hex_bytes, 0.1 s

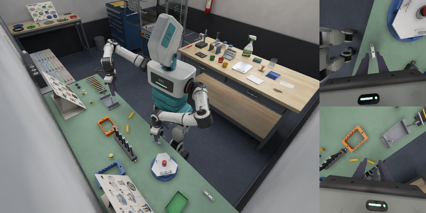R -347 824 973, 0 100 0, 10 0 99, 43. L -18 1029 691, 0 100 0, -35 0 -94, 27. Base. Camera 1935, 0 71 70, 100 0 0

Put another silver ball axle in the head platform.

800800800800800800A98807806880800800800C8F800800800
